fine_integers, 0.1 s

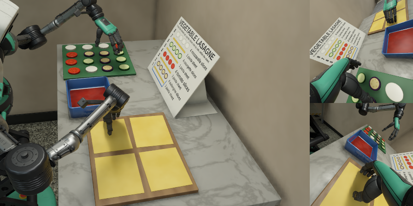R 472 -159 39, 0 0 -100, 4 100 0, 60, tips 15 10 124, 21 84 126, 4 85 125, -12 85 122, -27 84 111. L 554 293 126, 0 0 -100, -66 75 0, 96, tips 15 12 123, 21 -106 124, 4 -106 125, -13 -107 122, -28 -104 102. Base. Camera 317 -1045 771, 28 77 -57, 95 -30 6
47180,-15936,3903,683,31380,32,5973,1525,972,12432,2094,8439,12557,410,8452,12538,-1240,8495,12168,-2662,8358,11068,55418,29282,12586,-11085,29391,6,9600,1511,1199,12309,2107,-10567,12423,401,-10621,12529,-1251,-10689,12155,-2811,-10439,10221,0,0,0

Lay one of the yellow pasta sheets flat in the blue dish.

47207,-15933,3163,678,31377,42,6005,1539,938,12433,2093,8474,12553,407,8432,12535,-1243,8475,12167,-2749,8648,10921,55419,29283,12585,-11086,29390,8,9600,1511,1199,12309,2107,-10567,12423,401,-10621,12529,-1251,-10689,12155,-2811,-10439,10220,4,-10,0
